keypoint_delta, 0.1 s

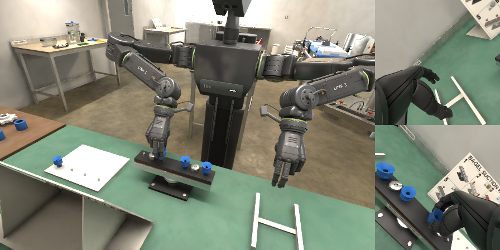R -64 406 522, 0 100 0, -26 0 -97, 17, tips 12 25 103, 20 53 104, 5 55 105, -9 36 47, -18 35 42. L 256 369 403, 0 100 0, 32 0 95, 66, tips 12 0 105, 20 -78 106, 5 -79 105, -8 -34 55, -18 -33 50. Base. Camera 537, 2 50 87, 100 -5 0

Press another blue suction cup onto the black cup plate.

R501501500495499486503499515t502520493i498492497m500487495r500500500l500500500 L500499501499501495502501503t500500500i500500500m500499500r500500500l500499499
